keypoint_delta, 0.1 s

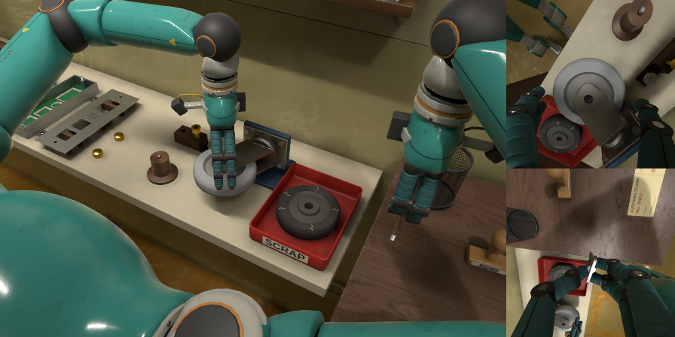R 203 397 358, 0 100 1, -32 1 -95, 2, tips 0 -11 145, 12 12 146, -12 4 145. L -51 512 581, 0 100 -1, -9 1 100, 126, tips 0 75 146, 12 -74 146, -12 -74 147. Base. Camera 624, 1 69 73, 100 -1 0

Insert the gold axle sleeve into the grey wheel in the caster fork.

R500500500499500496502500505t500515493i500487494m500490495 L487490519507500485492501517t500488500i500512500m500512500 B500500500
